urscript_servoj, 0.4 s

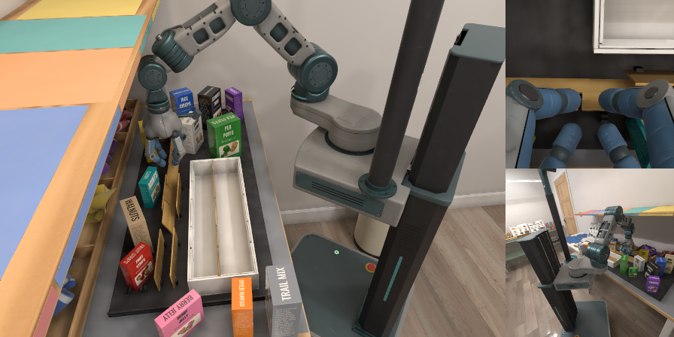R joints 14 -63 37 91 0 53 -36, 506 288 84, 0 0 -100, 9 100 0, 31, tips 0 -25 158, 25 0 158, 0 25 157, -25 0 158. Torso joints 592. Base. Camera -158 868 704, 42 -66 -62, -85 -53 -1
servoj([0.2371, -1.0927, 0.6414, 1.5870, 0.0004, 0.9186, -0.6257])
rq_move(205)
set_thumb([0.000, -0.025, 0.158])
set_index([0.025, 0.000, 0.158])
set_middle([0.000, 0.025, 0.157])
set_ring([-0.025, 0.000, 0.158])
set_torso([0.592])
set_base([0.000, 0.000, 0.0000])

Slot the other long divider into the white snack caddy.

servoj([0.2328, -1.0806, 0.6528, 1.5764, -0.0002, 0.9182, -0.6156])
set_middle([0.000, 0.026, 0.158])
set_base([0.000, 0.000, -0.0002])
